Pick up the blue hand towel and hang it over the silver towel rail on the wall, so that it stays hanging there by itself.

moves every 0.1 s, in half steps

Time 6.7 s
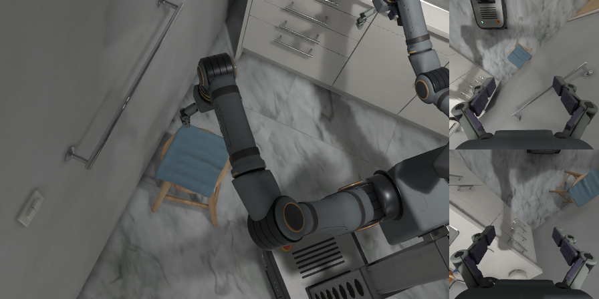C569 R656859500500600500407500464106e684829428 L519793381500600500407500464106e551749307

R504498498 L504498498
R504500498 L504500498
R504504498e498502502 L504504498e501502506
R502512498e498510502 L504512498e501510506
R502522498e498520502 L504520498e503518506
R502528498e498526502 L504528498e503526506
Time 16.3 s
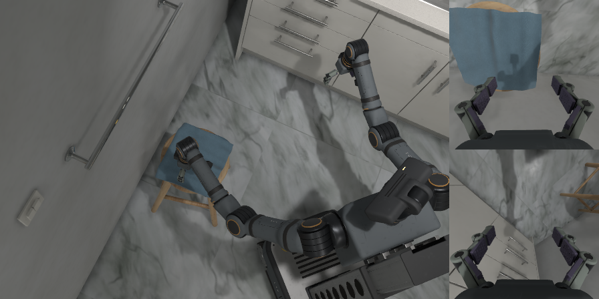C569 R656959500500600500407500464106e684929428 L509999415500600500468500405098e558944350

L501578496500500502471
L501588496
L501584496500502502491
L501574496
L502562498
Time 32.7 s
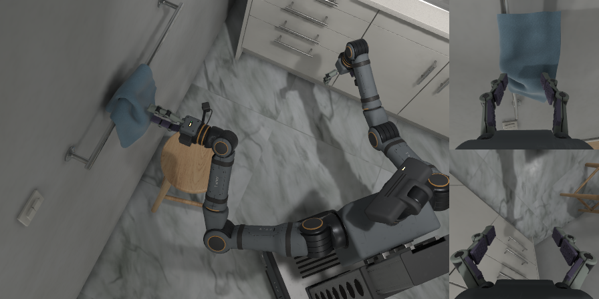C569 R656959500500600500407500464106e684928428 L484865412409509540508600496066e537918333

L562480478
L577478472502500502519
L590478466
L596480461500500502519
L593484458
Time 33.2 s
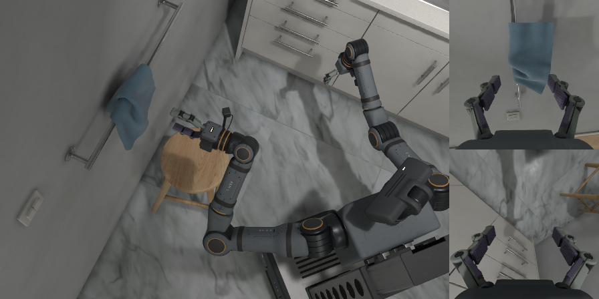C569 R656959500500600500407500464106e684928428 L500861407409508540507600497095e536916330

L581488459500498500512
L564494466500498500500
L541496477
L521498487
L507498493
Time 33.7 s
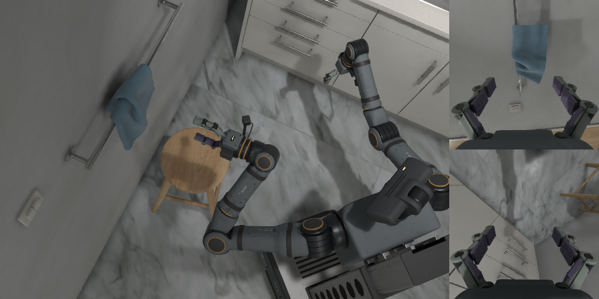C569 R656959500500600500407500464106e684928428 L513860401409507540507600497106e536915332

hold
hold
hold
hold
hold
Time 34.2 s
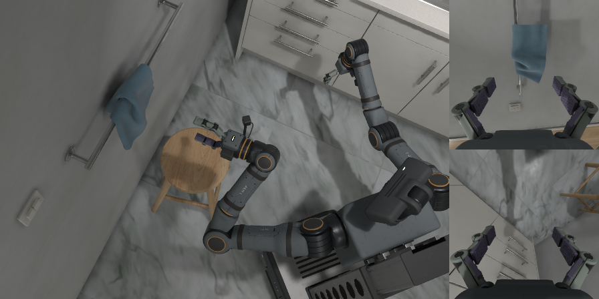C569 R656959500500600500407500464106e684928428 L513860400408508540507600497106e536916332

L503498496
hold
hold
hold
hold
